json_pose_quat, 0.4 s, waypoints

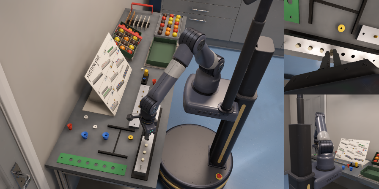R 332 433 78, 1 1 -100, 50 -86 0, 13. Base. Camera 227 1280 1213, 11 -70 -71, -98 -20 5
{"arm": {"position": [0.332, 0.433, 0.078], "rotation": [0.002, -0.965, -0.260, -0.005], "gripper": 0.013}, "base": [0.000, 0.000, 0.000]}

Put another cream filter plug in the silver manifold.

{"arm": {"position": [0.325, 0.429, 0.075], "gripper": 0.007}}
